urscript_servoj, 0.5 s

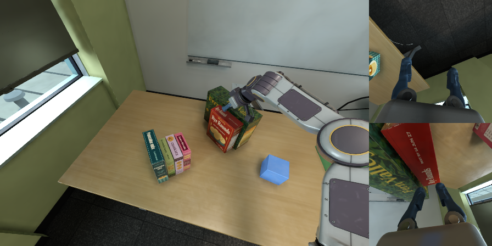R joints 139 42 23 62 43 -36 -64, 528 -455 1008, 50 2 -86, -3 100 0, 22. L joints 170 35 35 123 62 -51 -21, 302 240 1025, 0 0 -100, 0 100 0, 72. Torso joints 396. Base. Head -32 49. Camera 227 -41 1437, 56 -35 -75, -52 -85 0
servoj([2.4270, 0.7365, 0.3947, 1.0834, 0.7577, -0.6367, -1.1238]) # right
rq_move(177) # right
servoj([2.9641, 0.6063, 0.6063, 2.1406, 1.0873, -0.8846, -0.3622]) # left
rq_move(0) # left
set_torso([0.396])
set_base([0.000, 0.000, 0.0000])
set_head([-0.5518, 0.8494])

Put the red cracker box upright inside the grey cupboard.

servoj([2.3367, 0.7119, 0.4108, 0.9887, 0.6956, -0.6498, -1.1139]) # right
servoj([2.9618, 0.6117, 0.6086, 2.1431, 1.1000, -0.8825, -0.3695]) # left
set_base([0.000, 0.000, -0.0003])
